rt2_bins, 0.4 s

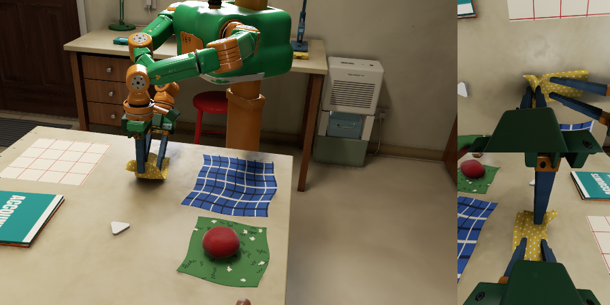R 390 222 16, 50 51 -70, 70 -71 -1, 29. L 430 255 45, 1 -2 -100, -64 -77 1, 6. Camera 796 1087 583, -53 -70 -48, -81 58 5

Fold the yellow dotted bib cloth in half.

0 128 128 128 128 128 128 164 107 110 142 128 128 128 242
